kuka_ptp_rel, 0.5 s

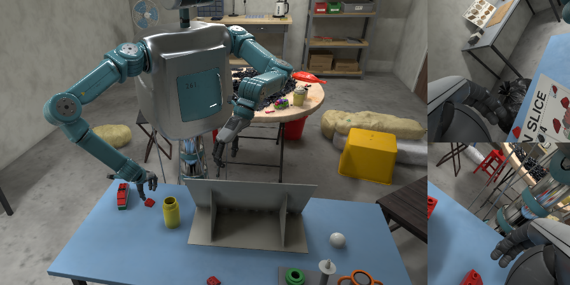R joints 64 68 -126 107 110 -36 -114, 163 -303 65, 0 0 -100, -58 81 0, 47, tips 15 15 125, 24 78 126, 7 78 125. L joints 78 0 -74 69 77 -63 -11, 479 -133 336, -1 0 -100, -25 97 0, 48, tips 15 -15 124, 24 -78 126, 6 -78 125. Torso joints 429. Base. Camera 1100 -588 859, -72 47 -52, 56 82 -3

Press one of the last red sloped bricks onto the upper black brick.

R: PTP_REL {A1 -8.19, A2 -3.65, A3 5.32, A4 -7.12, A5 2.34, A6 0.71, A7 -4.98}
R: GRIP(47.1)
L: PTP_REL {A1 0.09, A2 0.02, A3 0.05, A4 0.04, A5 0.05, A6 -0.08, A7 0.03}
L: GRIP(48.0)
SET_torso({t1 -0.8})
